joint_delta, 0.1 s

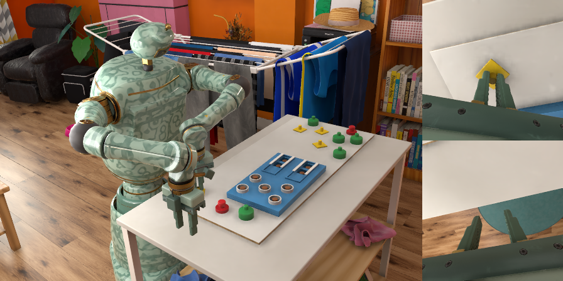R joints 119 43 -108 65 -110 104 -102, 642 -360 106, 0 0 -100, 100 -1 0, 41. L joints 111 -8 -103 83 125 -92 92, 452 -112 33, 0 0 -100, 42 91 0, 13. Torso joints 185. Base. Camera 1309 -978 786, -60 67 -43, 76 65 -6

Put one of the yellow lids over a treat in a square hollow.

R500500500501500500500500 L515503508503518489500487 B500500500
